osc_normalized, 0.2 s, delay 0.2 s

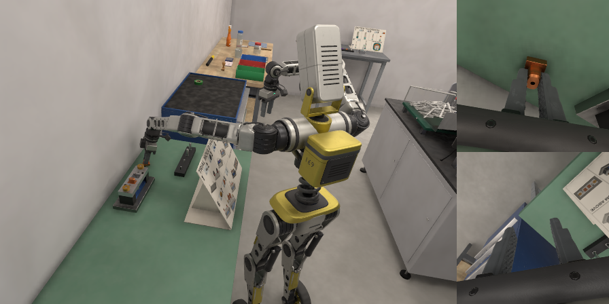R 365 4 302, 0 0 -100, -42 91 0, 44. L 531 549 27, 3 24 -97, -99 11 0, 15. Base. Camera -703 766 910, 73 -40 -55, -42 -90 9

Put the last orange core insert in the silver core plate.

[0.000, 0.000, 0.000, 0.000, 0.000, 0.000, 0.20, -0.005, -0.007, 0.151, 0.000, 0.000, 0.000, 1.00, 0.000, 0.000, 0.000]
